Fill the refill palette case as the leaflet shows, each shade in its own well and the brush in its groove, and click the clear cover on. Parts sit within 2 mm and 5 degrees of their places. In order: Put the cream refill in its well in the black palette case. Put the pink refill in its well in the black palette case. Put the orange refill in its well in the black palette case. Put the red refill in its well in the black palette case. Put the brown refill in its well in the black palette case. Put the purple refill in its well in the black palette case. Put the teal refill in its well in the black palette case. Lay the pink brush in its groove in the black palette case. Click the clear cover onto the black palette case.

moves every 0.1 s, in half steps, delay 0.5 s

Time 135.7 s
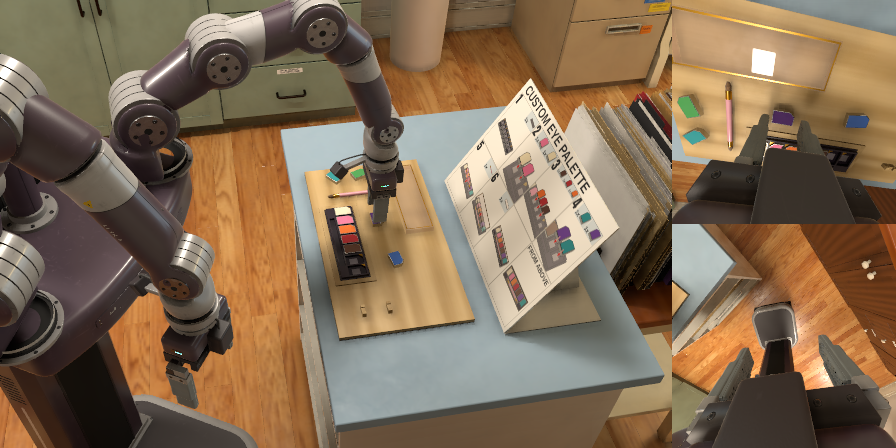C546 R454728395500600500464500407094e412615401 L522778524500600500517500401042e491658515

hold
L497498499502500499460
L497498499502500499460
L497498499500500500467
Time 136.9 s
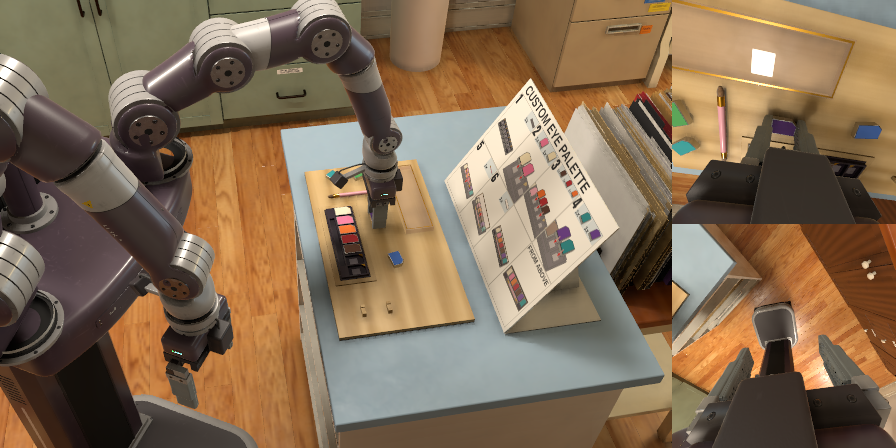C546 R454728395500600500464500407094e412615401 L522783524500600500518500402033e492662515

L476486451501426502500
L473494441506412505500
L472496437510404505500
L468498437512402505500
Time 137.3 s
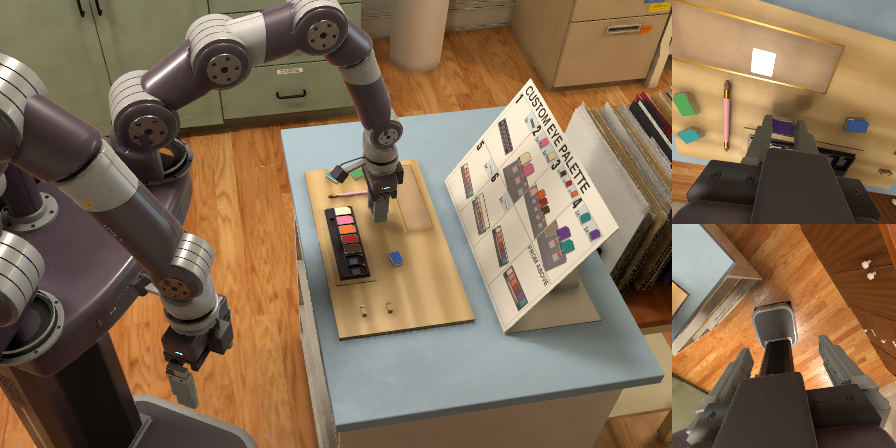C546 R454728395500600500464500407094e412615401 L521776522501600500527500404033e490656513

L468498437514402504500
L469498441516406503500
L475498447515414500500
L479508460510436499500
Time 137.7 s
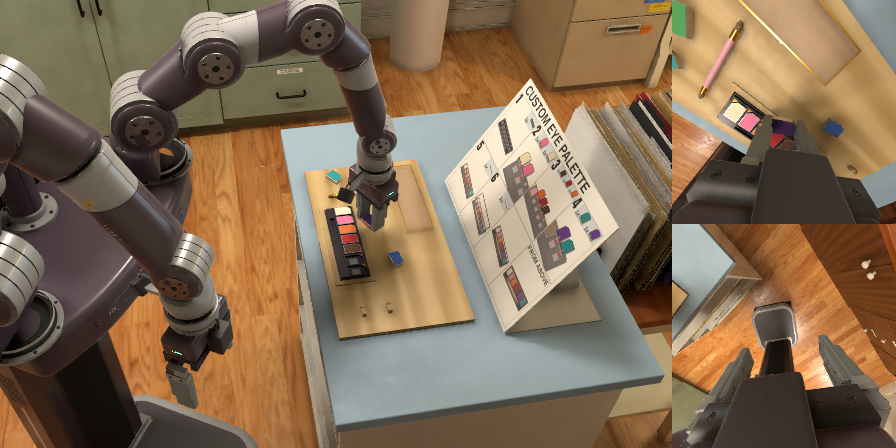C546 R454728395500600500464500407094e412615401 L516774511497600504577505436033e490653504

L486516475506460500500
L493516490504480501500
L497512497
hold
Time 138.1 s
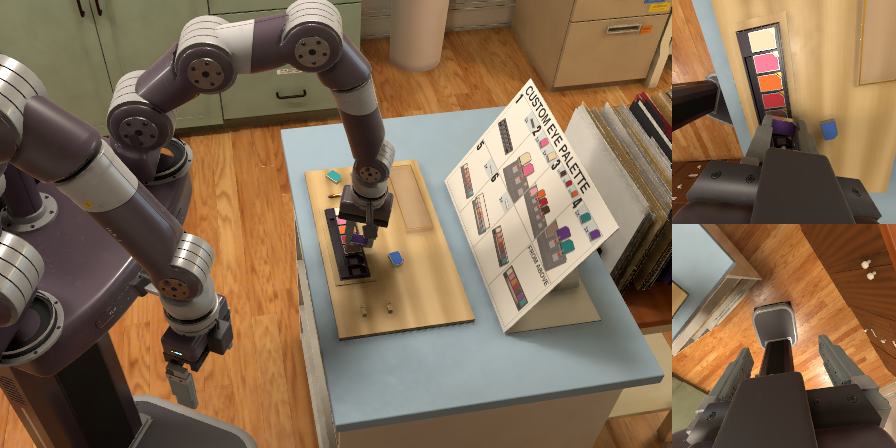C546 R454728395500600500464500407094e412615401 L511774498490599511600510499033e490652492

L498500501499500498500
hold
hold
hold
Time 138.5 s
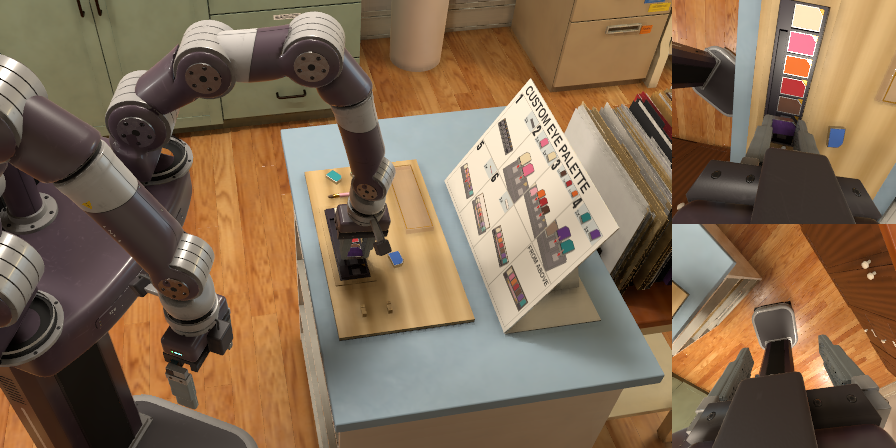C546 R454728395500600500464500407094e412615401 L509777495488598513598510518033e491656489

L498504501
L498508501
L498510501
L497508499
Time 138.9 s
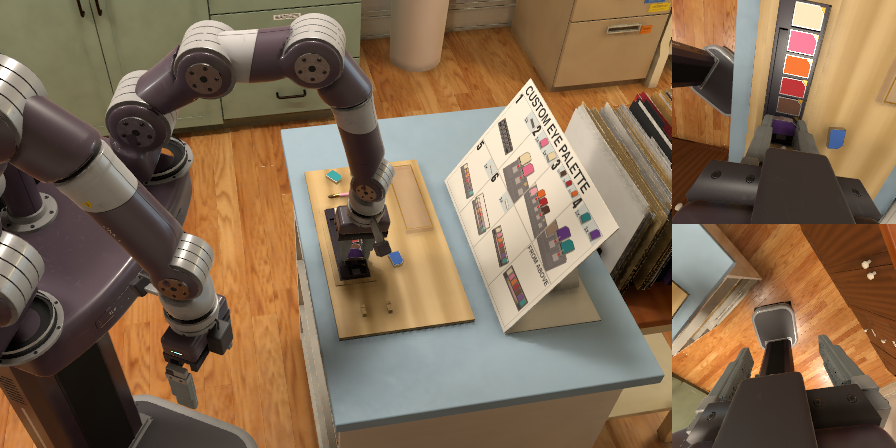C546 R454728395500600500464500407094e412615401 L509777495488599512598509518033e491656489

L501504497
L505500496
L505498494
L505498494
L503500495494502495500
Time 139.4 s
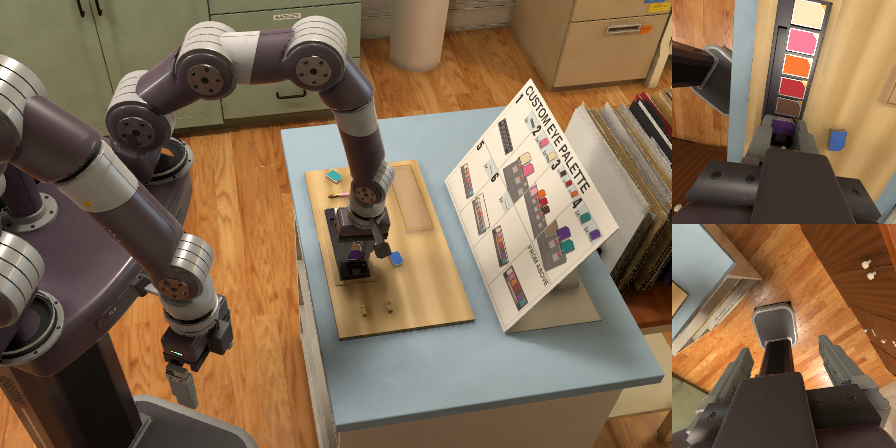C546 R454728395500600500464500407094e412615401 L509779495488599512598509518033e492658489

L503502495491502490500
L503502495488500487500
L503504495486500488500
L501504496486500490500
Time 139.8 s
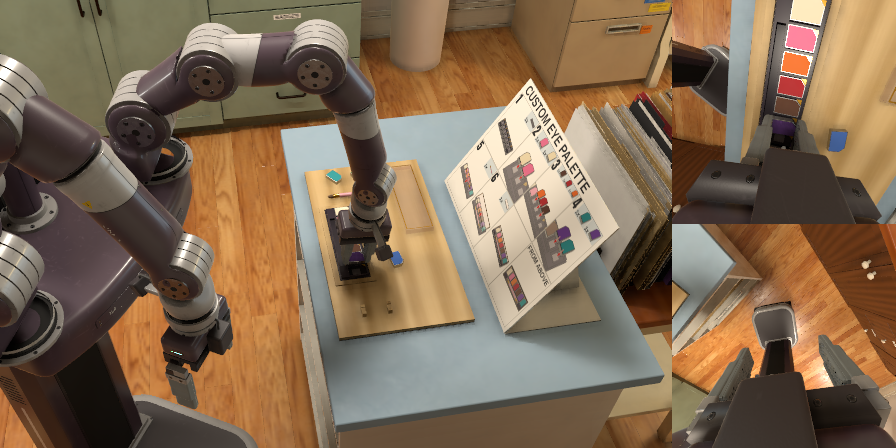C546 R454728395500600500464500407094e412615401 L510780495488598513598510518033e492658489

Re498500501 L499506498490500488500e508496519
L498504501493500492500
L496504501
hold
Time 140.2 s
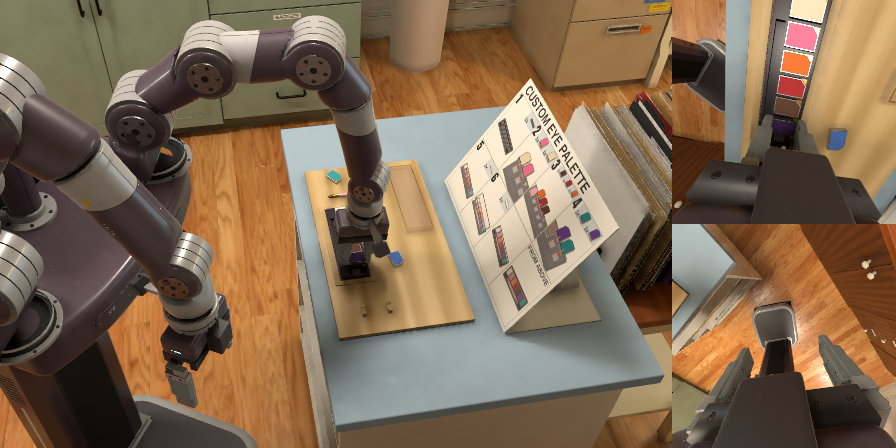C546 R453728395500600500464500407094e412615401 L510780495494600506598505517033e491657492

hold
L497504499500500500500
hold
hold
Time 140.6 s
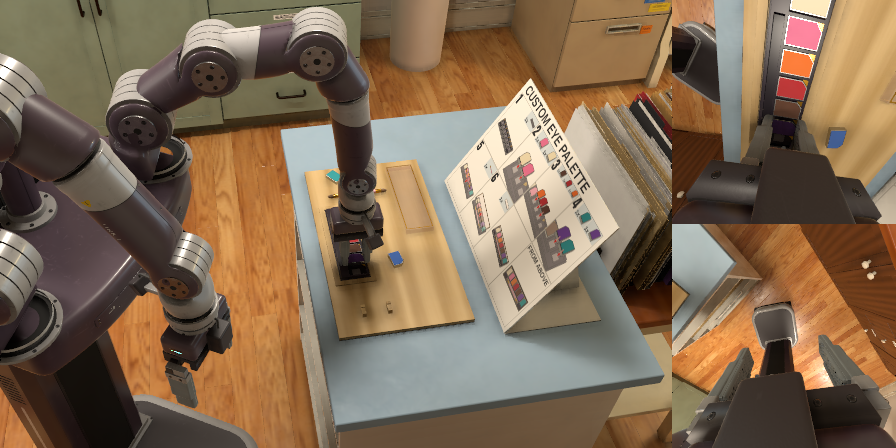C546 R454728395500600500464500407094e412615401 L510781495500600500599500517033e492656495

L496504501500500500515
L496504501500500500509
hold
hold
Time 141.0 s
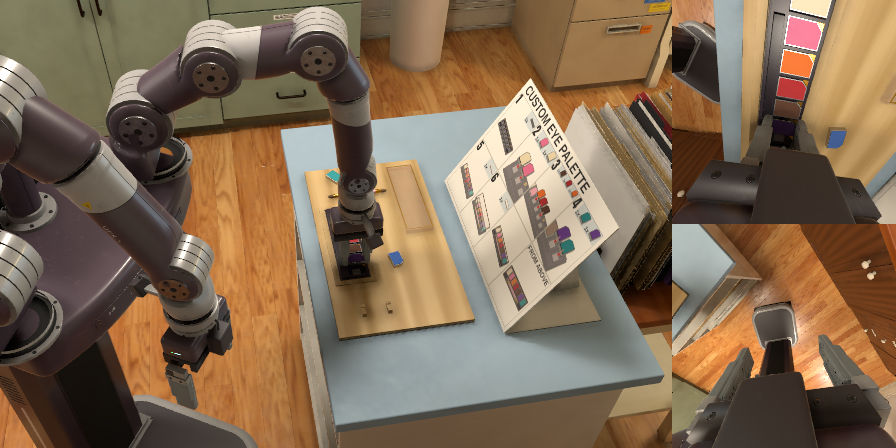C546 R454728395500600500464500407094e412615401 L510781495500600500599500517033e492656495

hold
hold
L498488501
L499474503
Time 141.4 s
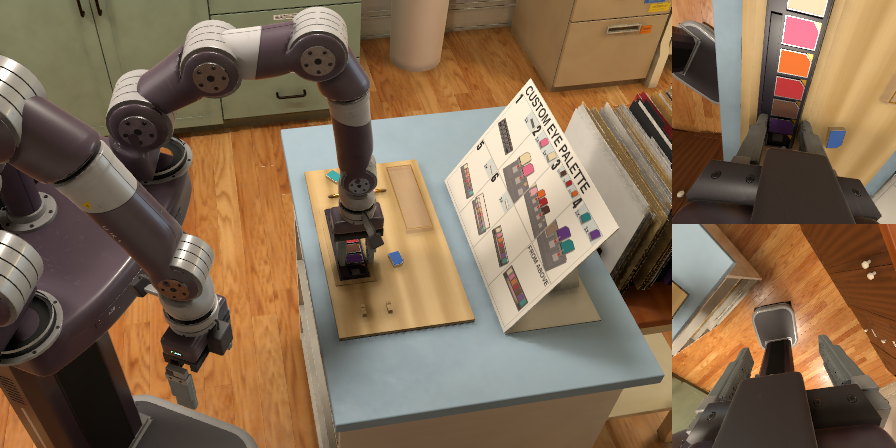C546 R454728395500600500464500407094e412615401 L509781495500600500599500517042e492656495

L497464516501508497500
L490462536500516500500
L485474572500530500500
L481490602500542500500
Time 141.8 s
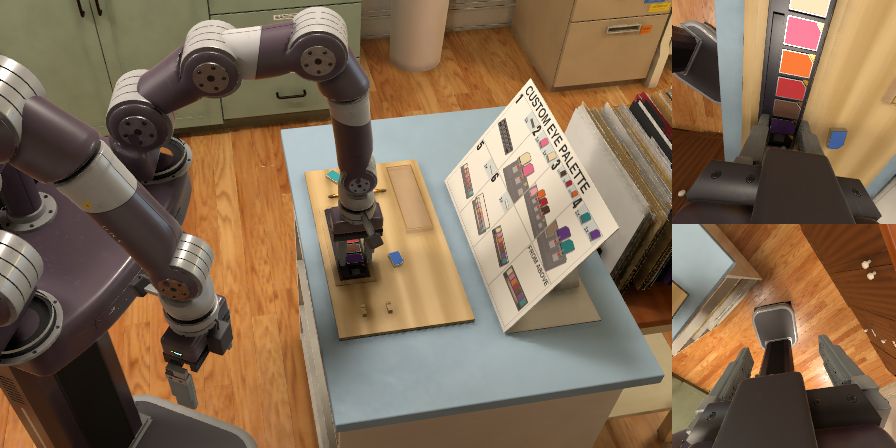C546 R454728395500600500464500407094e412615401 L509781495499600500599501517042e492656495

L479500622500550500500
L478500630500554500500
L475500636503558501500
L473498636503558501500
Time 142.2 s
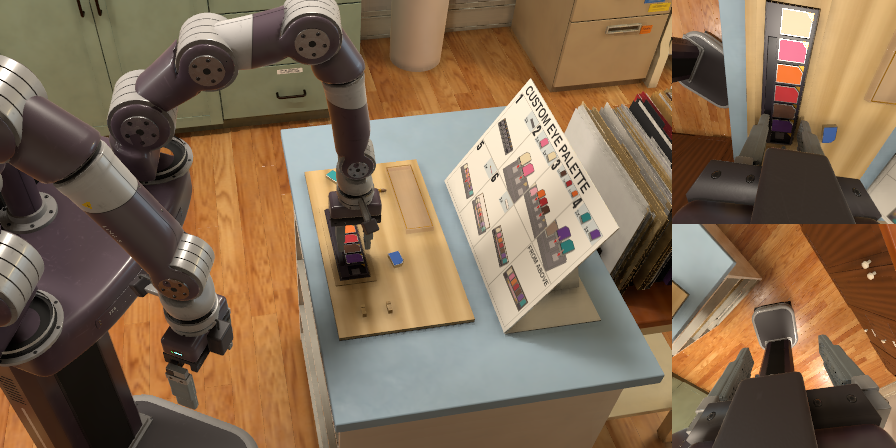C546 R454728395500600500464500407094e412615401 L509774500500600500600500509042e490651498

L475496629502554499500
L478496618502548499500
L481502588503536501500
L488508556503524501500
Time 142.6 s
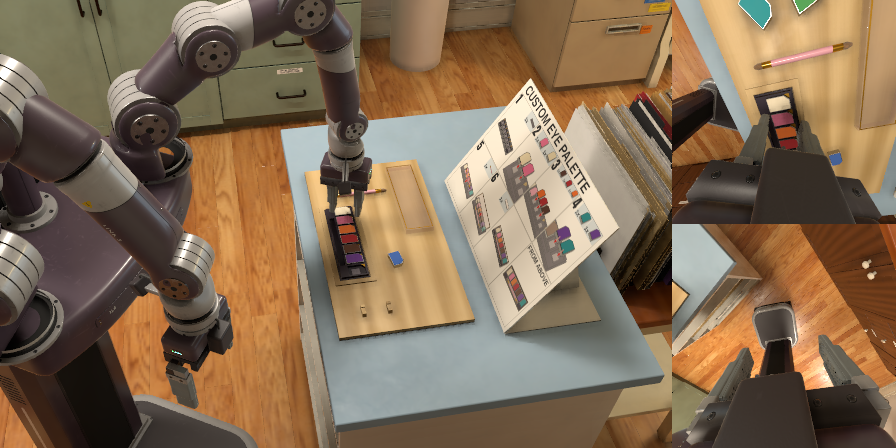C546 R454728395500600500464500407094e412615401 L504774530500600499594499467042e484650521

L495510525
L498508507502504499500
L497504499
L497500499502500499500
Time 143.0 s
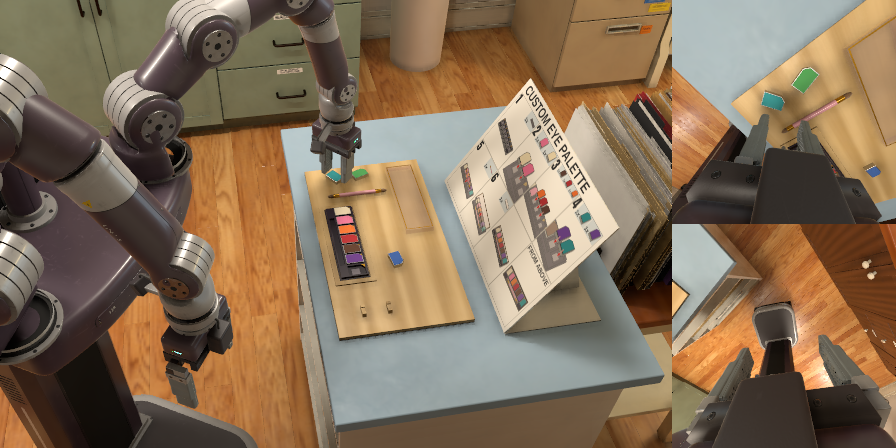C546 R454728395500600500464500407094e412615401 L500774552500600499579499439042e478652534

hold
L497498499
hold
hold
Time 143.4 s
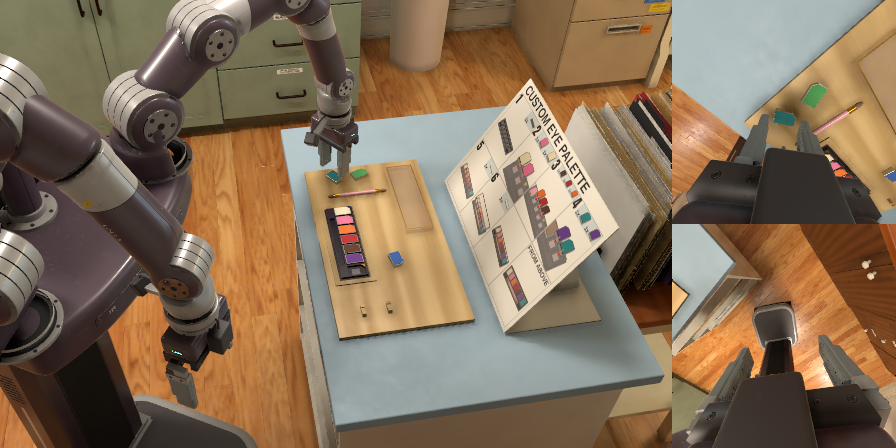C546 R454728395500600500464500407094e412615401 L499776557500600499574500433042e476655539

L499516498500502500500
L501532497500504500500
L499530498
L499518498
hold
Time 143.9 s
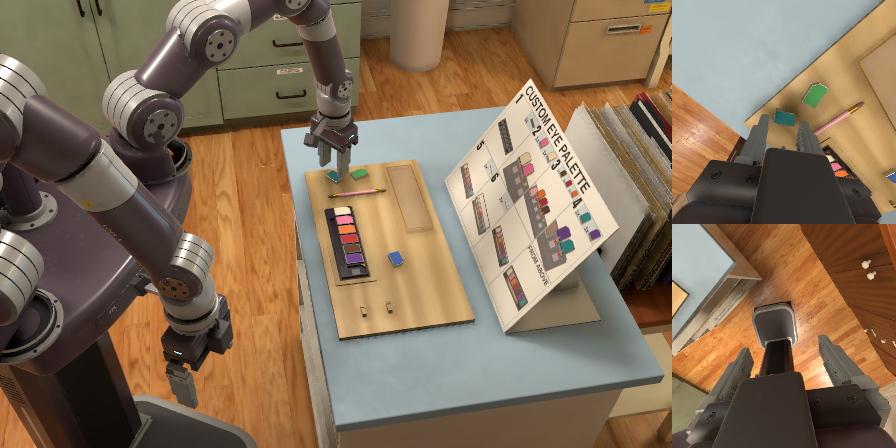C546 R454728395500600500464500407094e412615401 L499776557500600500574500433042e477655539

hold
hold
L497498499500500500460
L498498501500500500460
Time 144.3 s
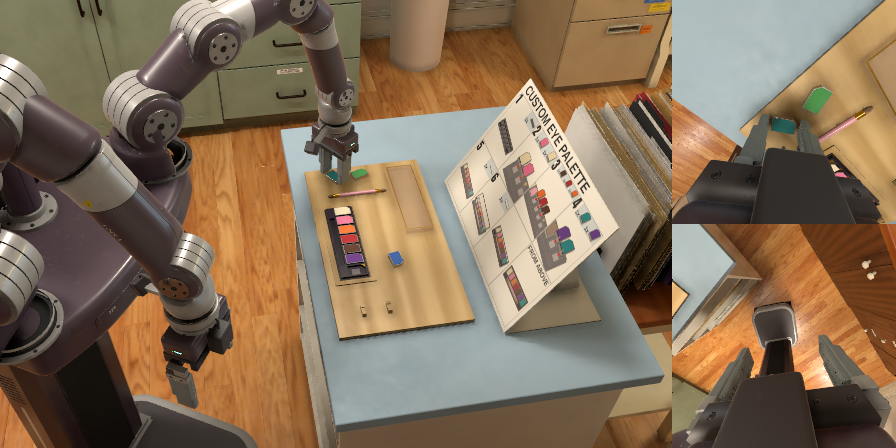C546 R454728395500600500464500407094e412615401 L499782557500600500573500432042e478660540

L498498501500500500460
hold
L497498499500500500467
hold
hold
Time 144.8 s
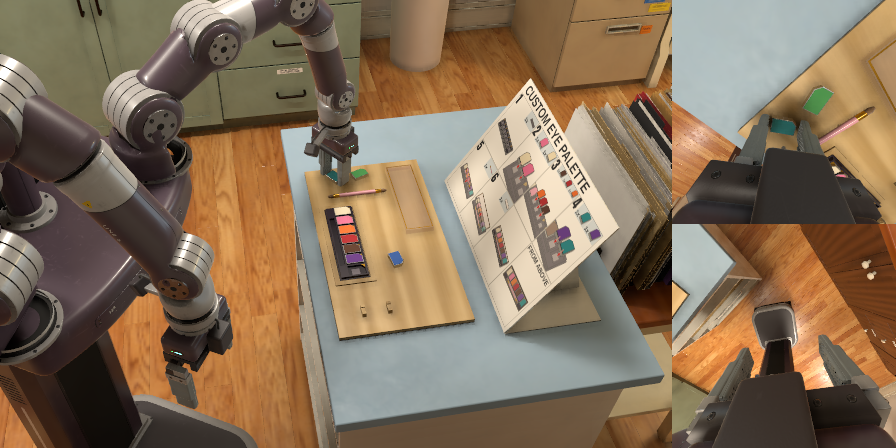C546 R454728395500600500464500407094e412615401 L499782556500600500573500432042e478661540

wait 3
L497484499
L499468496
L499460484500496500500
L503462468500488500500
L508472439500478500500
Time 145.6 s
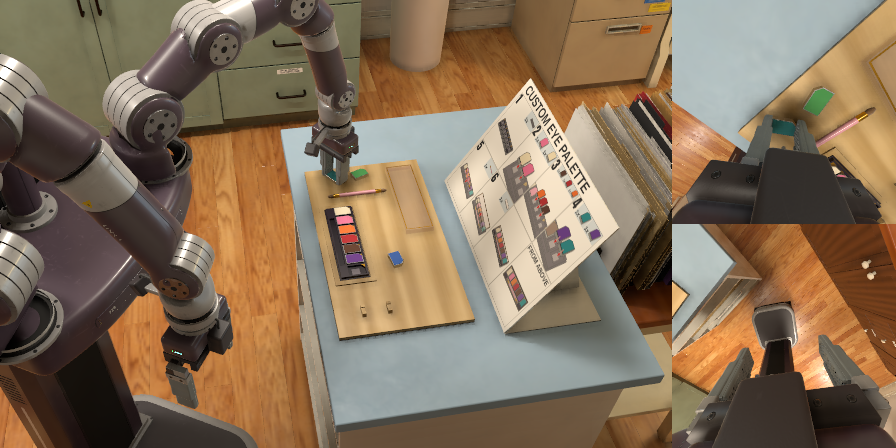C546 R454728395500600500464500407094e412615401 L499782557500600500573500432033e478661540

L514482412500466500500
L516492390503458501500
L516496378506452505500
L517498371506450505500
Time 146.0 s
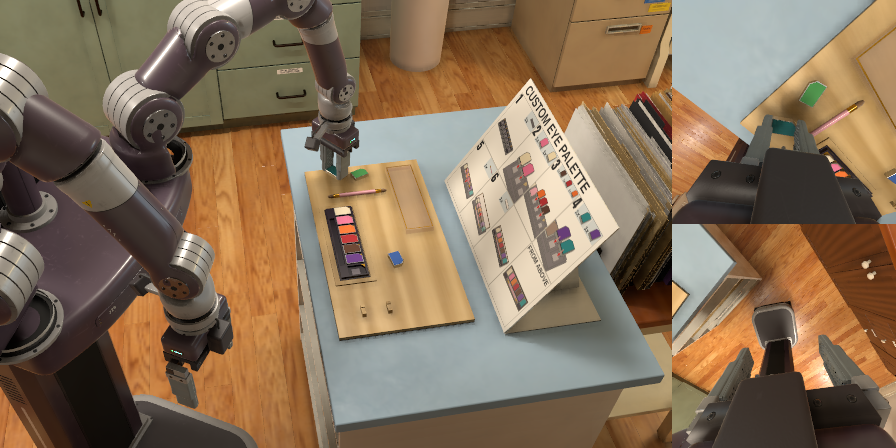C546 R454728395500600500464500407094e412615401 L500776553500600500576500434033e478654536

L516498369508450506500
L514498370508450506500
L515498372509450503500
L513500381509454503500
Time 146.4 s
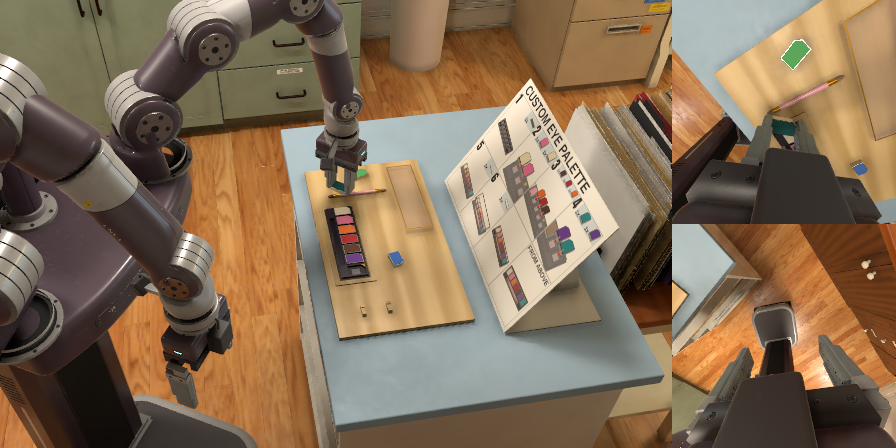C546 R454728395500600500464500407094e412615401 L504774532498600503591503459033e483650521

L510502398509462503500
L507510427505472503500
L505518455502482499500
L502520480
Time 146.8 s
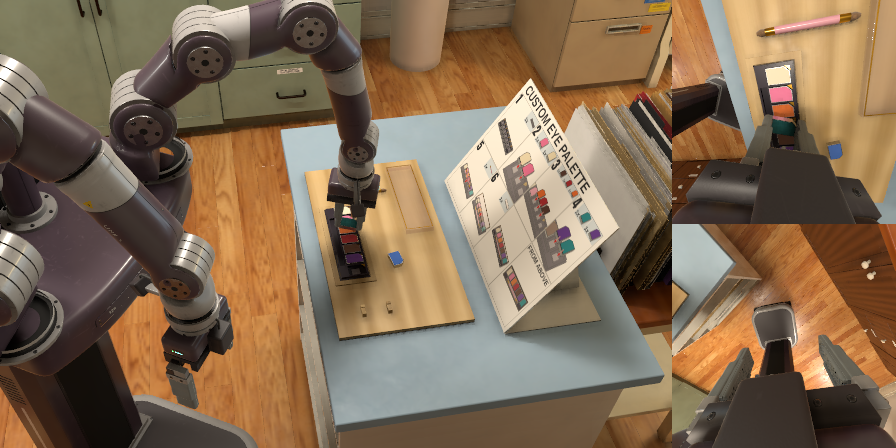C546 R454728395500600500464500407094e412615401 L508773506492599509599508494033e488651499

L502514493500498500500
hold
L498500501
hold
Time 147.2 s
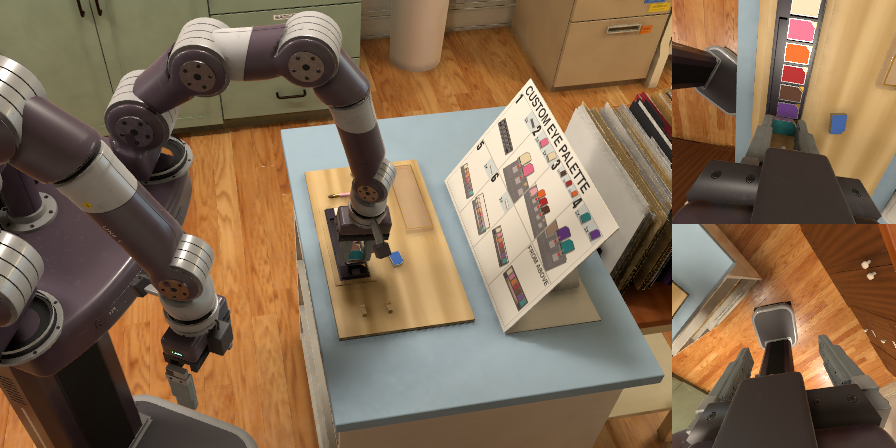C546 R454728395500600500464500407094e412615401 L509775490488599512598510515033e489653487

hold
hold
L499504503
L499508503
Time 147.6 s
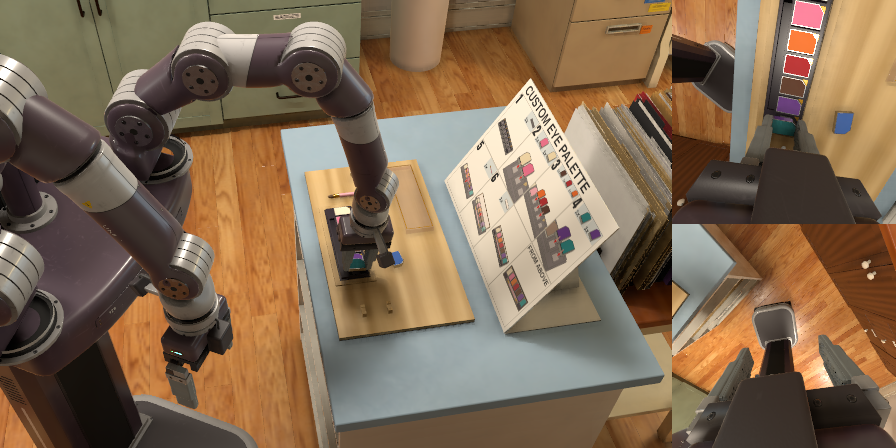C546 R454728395500600500464500407094e412615401 L510778489488599512598510517033e491656485

L499510503
L498508501
L499504498
L503500495499500498500
L505498494
L505498494
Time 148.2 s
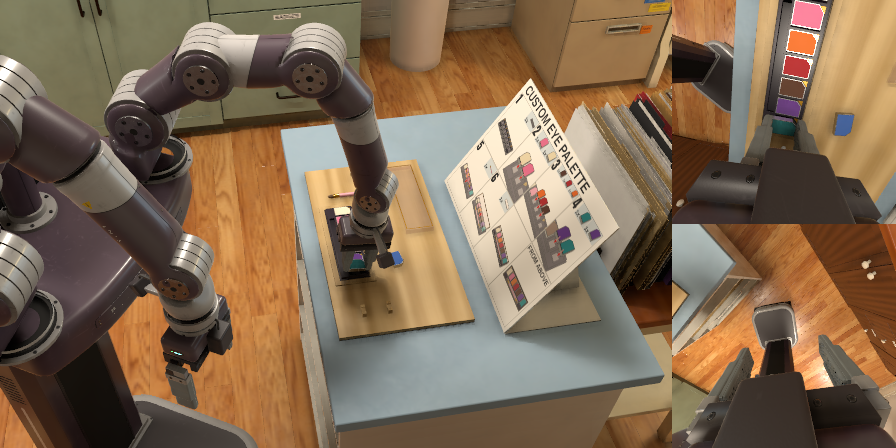C546 R454728395500600500464500407094e412615401 L510779489488599512598510517033e491658485

L503498497496500495500
L503500497491500490500
L501502497488500489500
L501504497488500489500
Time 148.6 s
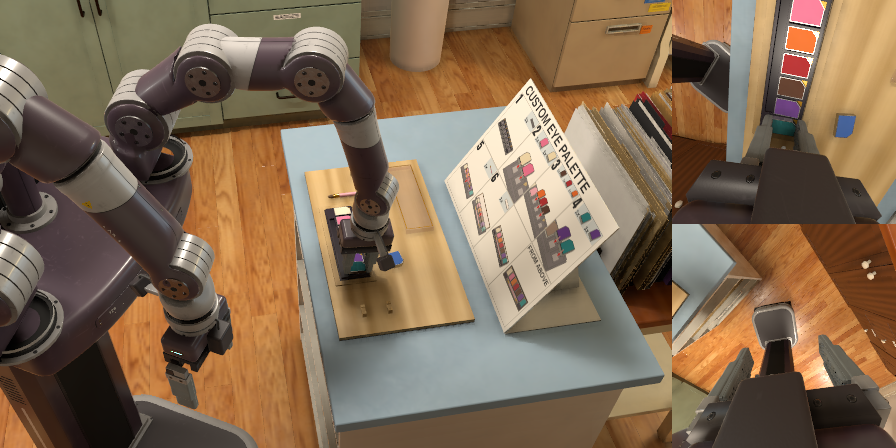C546 R454728395500600500464500407094e412615401 L511780488488599511598510517033e492659485

L499504498488500489500
L500504500488500489500
L499504503493500492500
L497504503
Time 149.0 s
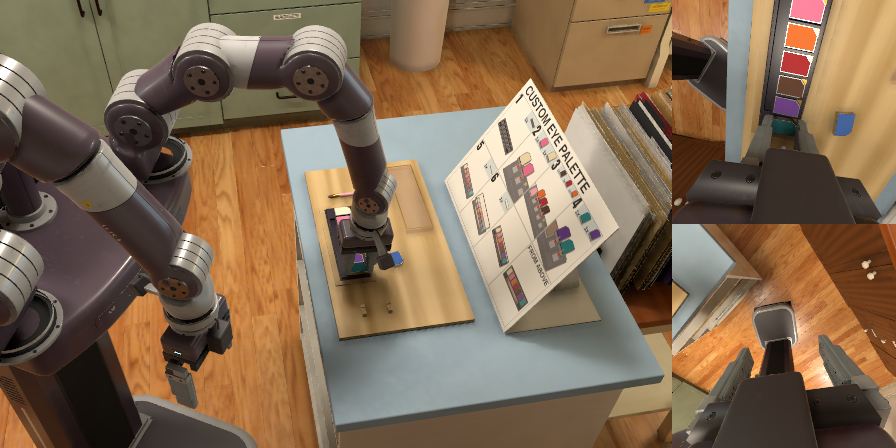C546 R453728395500600500464500407094e412615401 L511780488492599508598507517033e491658486

hold
hold
hold
hold
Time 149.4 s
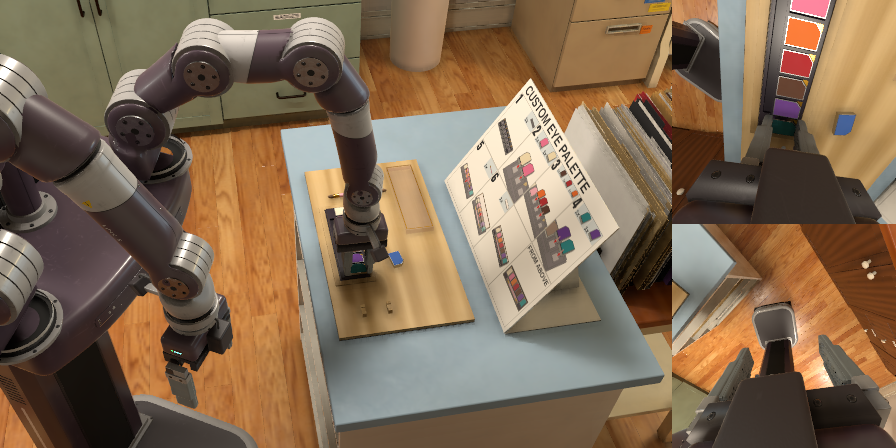C546 R454728395500600500464500407094e412615401 L511781488499600499599501517033e491657490

L496504501500500500514
L496504501500500500509
hold
hold
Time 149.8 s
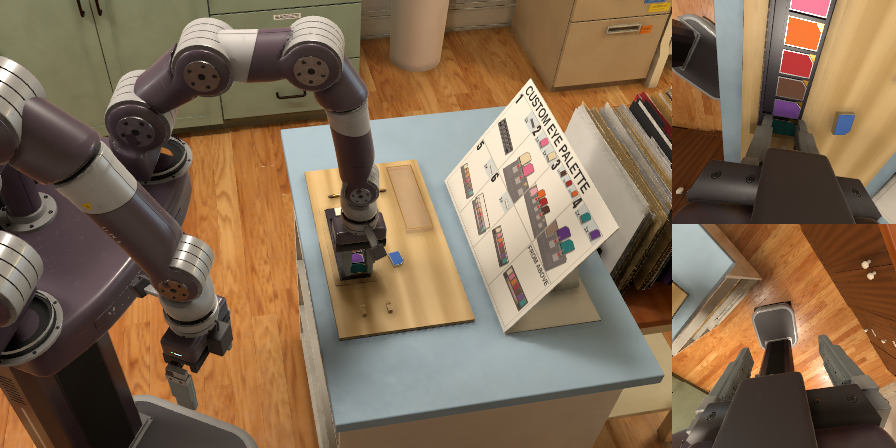C546 R454728395500600500464500407094e412615401 L511781488500600499599500517033e491657490

hold
hold
L497488503
L497474505500502500500
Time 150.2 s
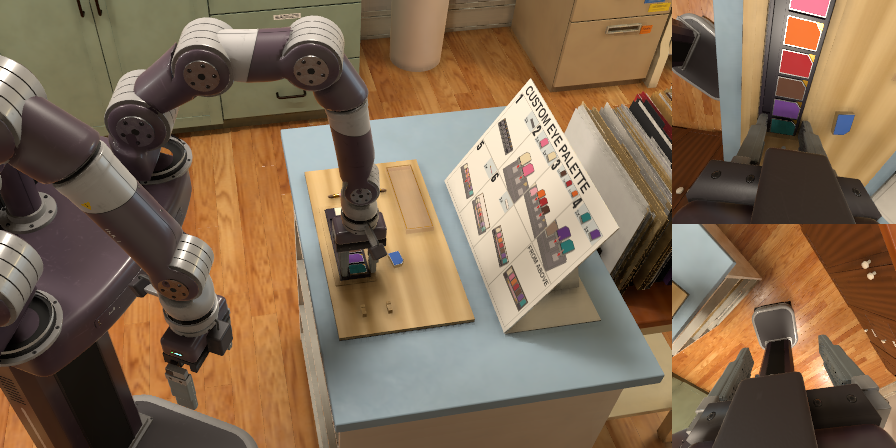C546 R454728395500600500464500407094e412615401 L511781488500600500599500517042e491657490

L497464516499512498500
L497462532499528498500
L494474561502552499500
L492488588502574499500
L491498607500588500500
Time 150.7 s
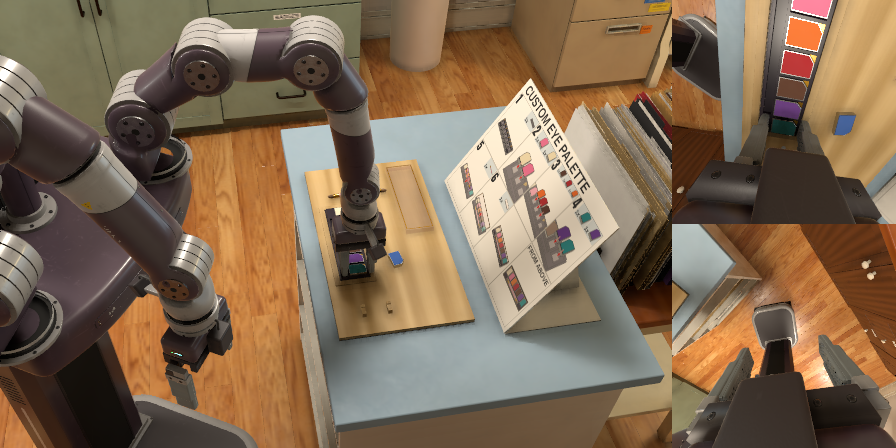C546 R454728395500600500464500407094e412615401 L510780489500600499599501517042e490655490

L493500618500596500500
L492500622502600499500
L491498620504600499500
L491498612504596501500
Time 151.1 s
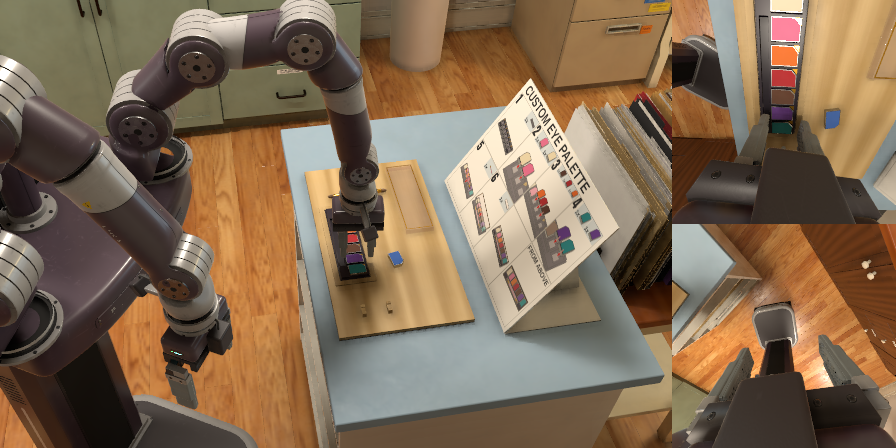C546 R453728395500600500464500407094e412615401 L510774498500600500599500489042e487650499

L492498601503586501500
L494504575503564501500
L496508549502540499500
L496510522502520499500
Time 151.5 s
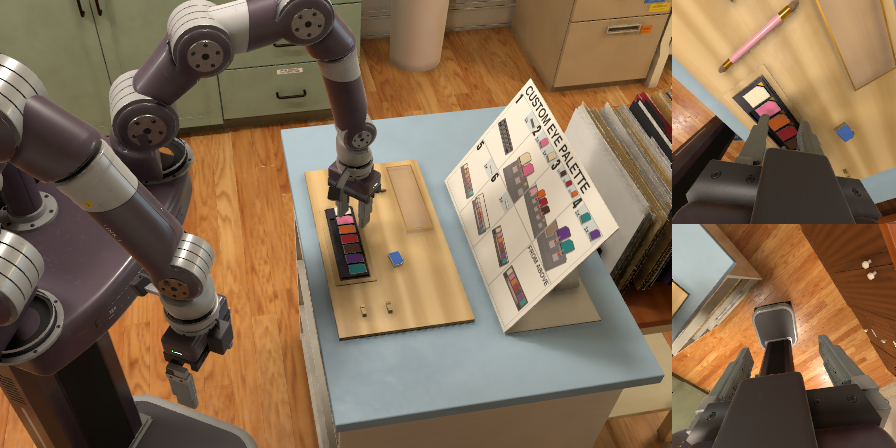C546 R454728395500600500464500407094e412615401 L509774522500600499569499428042e484651517

L498506507
L498504501
hold
hold
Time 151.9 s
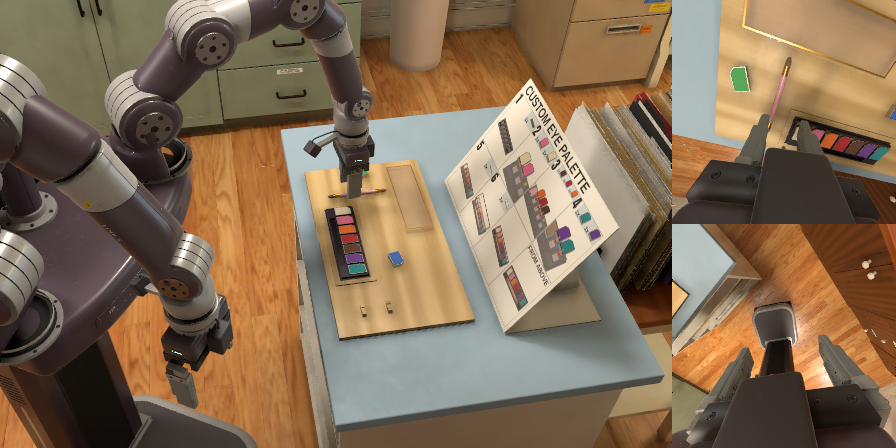C546 R454728395500600500464500407094e412615401 L508775541500600499521499402042e481654528

hold
L497518499500498500484
Re498500501 L500536500e518530509
L500532500502498499500
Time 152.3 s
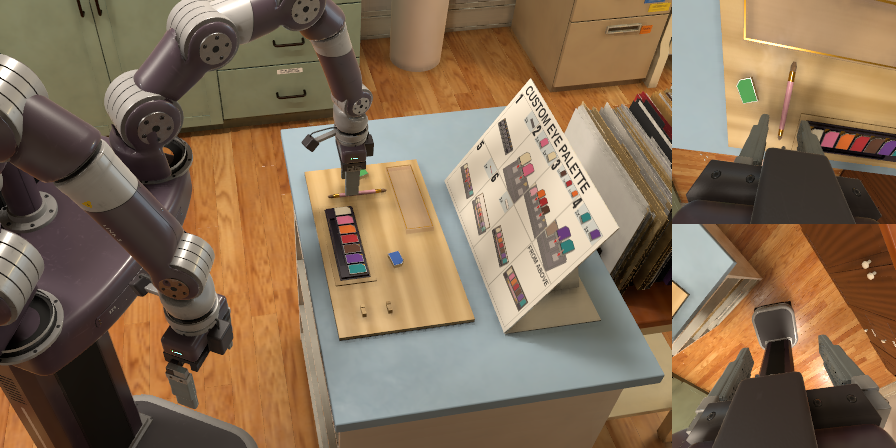C546 R454728395500600500464500407094e412615401 L508776543500600500516500401042e482656528

L500518500
hold
hold
hold
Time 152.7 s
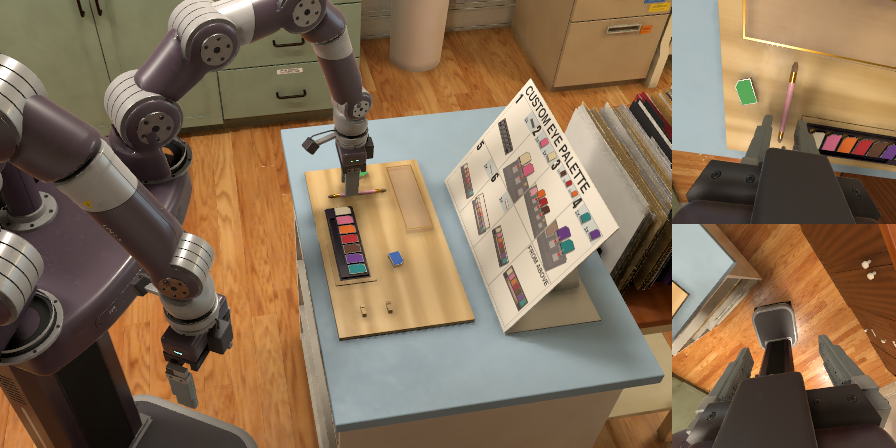C546 R453728395500600500464500407094e412615401 L508780543500600499517500401026e483659529

L497498499500500500474
hold
hold
L497498499
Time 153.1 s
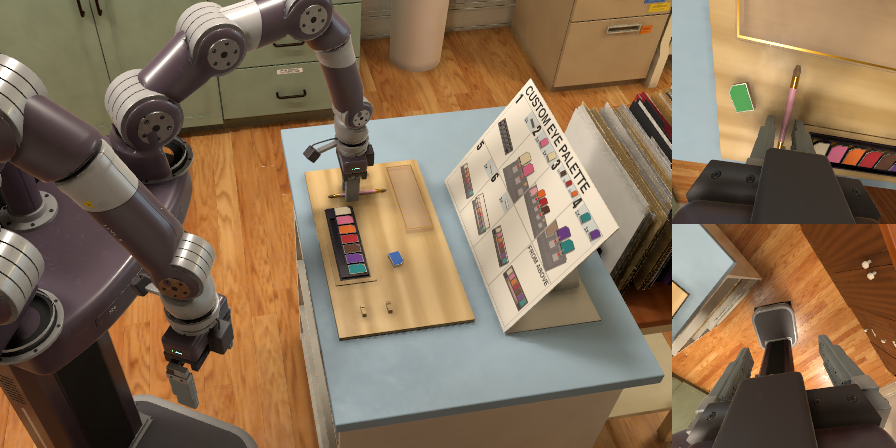C546 R454728395500600500464500407094e412615401 L508783543500600500517500402026e484661530

hold
hold
L497484499
L497468499500498500500
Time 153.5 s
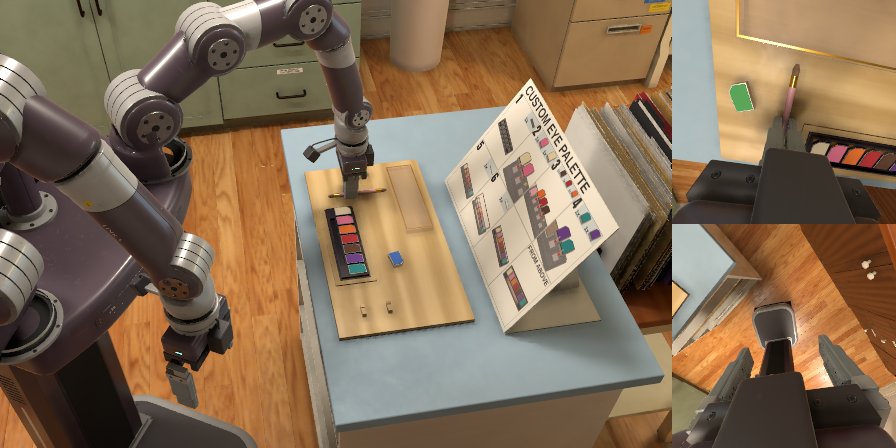C546 R454728395500600500464500407094e412615401 L508783543500600500517500402008e484661530

L496460489500488500500
L494462475500474500500
L490470453499448498500
L486480433497426499500
L485490419494412494500
L485496412492404488500
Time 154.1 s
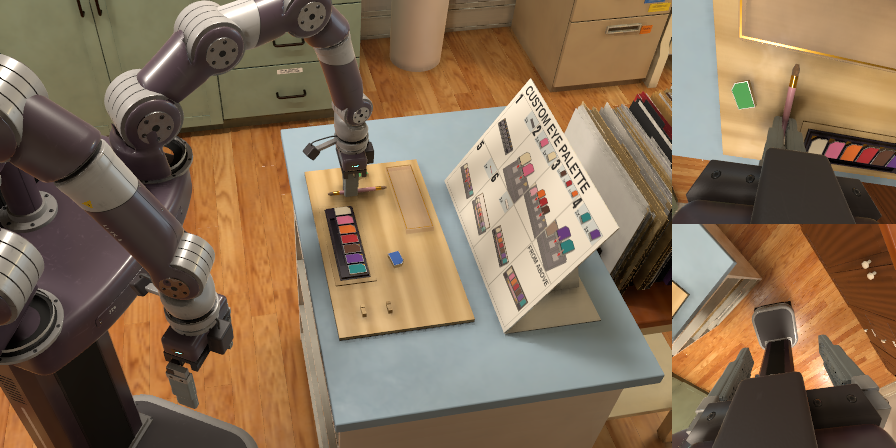C546 R454728395500600500464500407094e412615401 L508779543500600500519500402008e483657528

L485498412489404485500
L485498417487408485500
L486496421485412486500
L487496424484414488500
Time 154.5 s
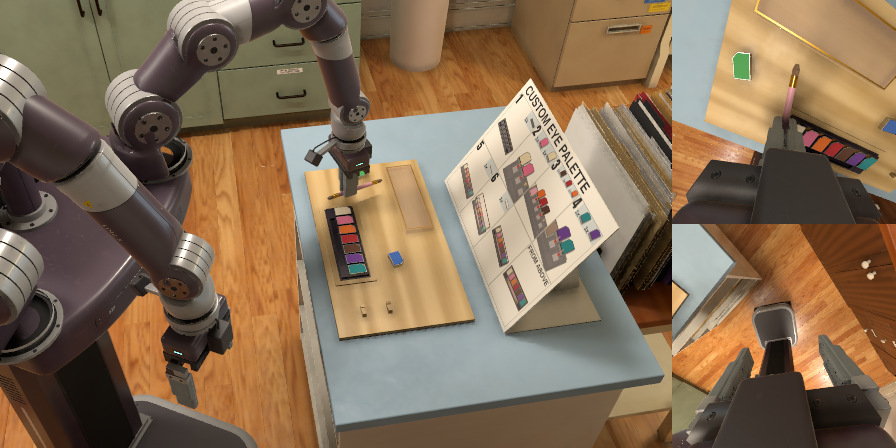C546 R454728395500600500464500407094e412615401 L506774532501600500557499418008e483651521

L490504440484432490500
L492516461487456493500
L496518480492478496500
L498514494
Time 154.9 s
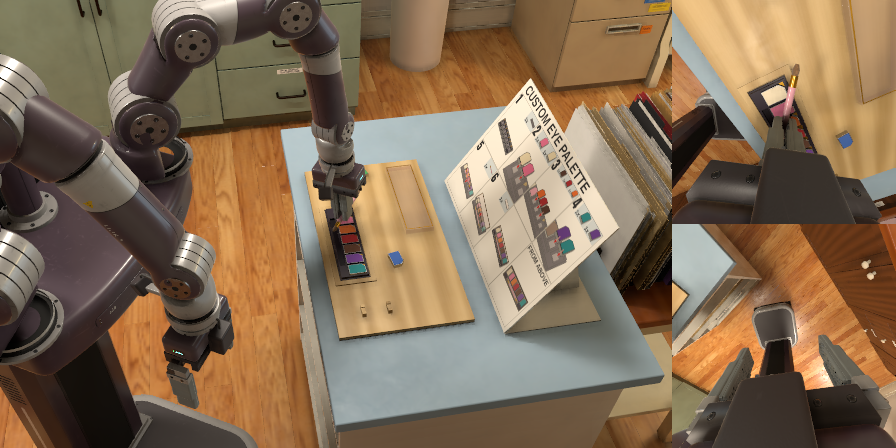C546 R454728395500600500464500407094e412615401 L503774514512599498596488473008e475650508

hold
L498502501
hold
hold
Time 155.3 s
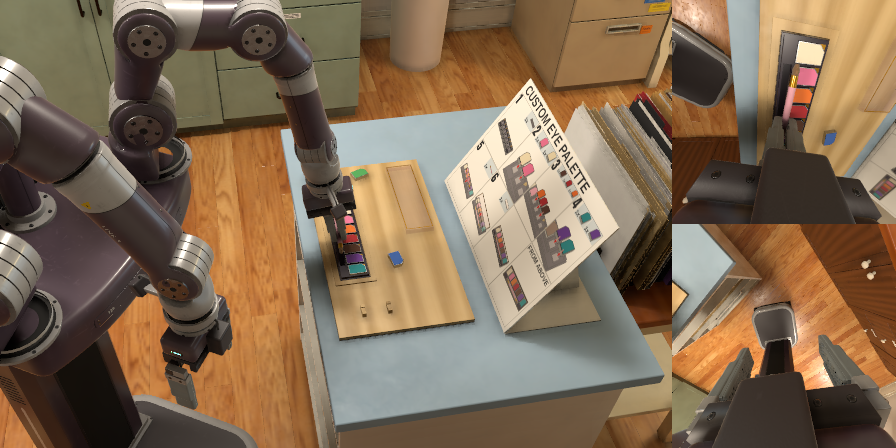C546 R454728395500600500464500407094e412615401 L501776503519598495597482517008e467655502

L497506499
L497512499
L497510499
L498506501
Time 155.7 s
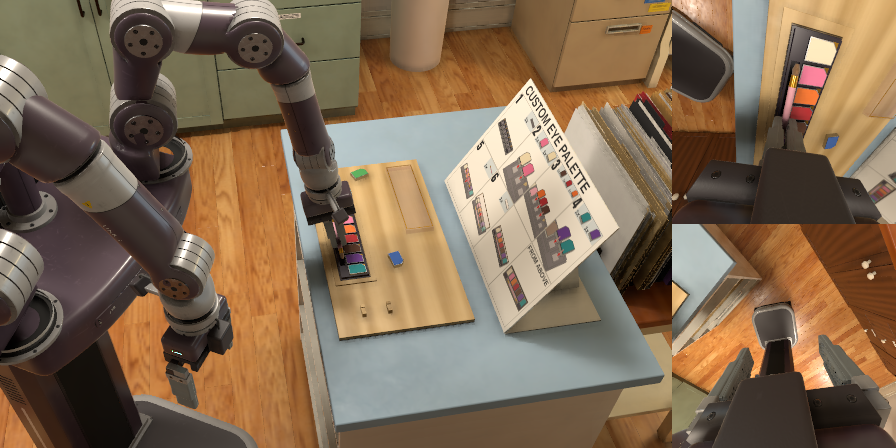C546 R454728395500600500464500407094e412615401 L502778503520598495597481518008e467656502

hold
L498500501
hold
hold
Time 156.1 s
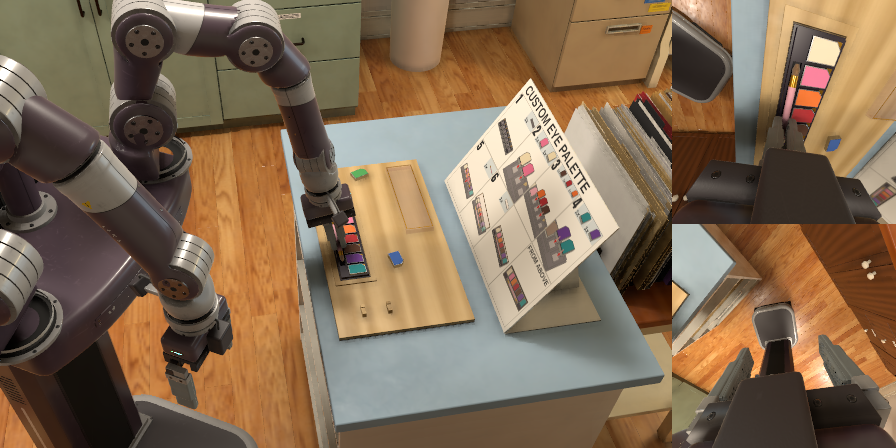C546 R454728395500600500464500407094e412615401 L501780503520598495597482518008e467658502

L497500499500500500514
L497500499500500500508
hold
hold
hold
